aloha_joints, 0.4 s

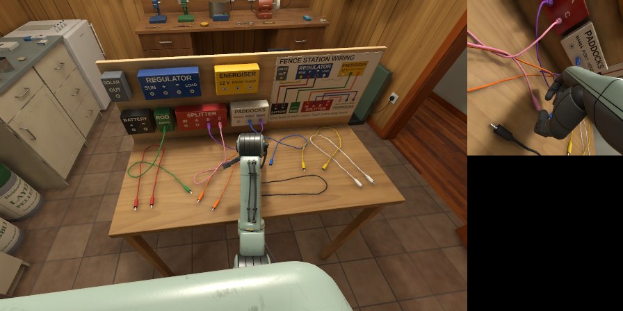R joints -83 25 106 -11 -93 -19, 196 602 37, 34 -2 -94, -1 100 -3, 14, tips 22 32 129, 23 78 131, 8 53 90, -14 48 80. Torso joints 564. Base. Head 83 48. Camera 39 78 682, 8 66 -74, 99 -12 0
[-1.452, 0.438, 1.855, -0.195, -1.620, -0.333, 0.12, 0.022, 0.032, 0.129, 0.023, 0.078, 0.131, 0.008, 0.053, 0.090, -0.014, 0.048, 0.080, 0.564, 0.000, 0.000, 0.000, 1.452, 0.839]

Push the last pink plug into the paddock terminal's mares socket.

[-1.550, 0.470, 1.763, -0.463, -1.621, -0.140, 0.10, 0.023, 0.034, 0.127, 0.024, 0.074, 0.129, 0.008, 0.053, 0.088, -0.014, 0.048, 0.079, 0.564, 0.000, 0.000, 0.000, 1.451, 0.839]
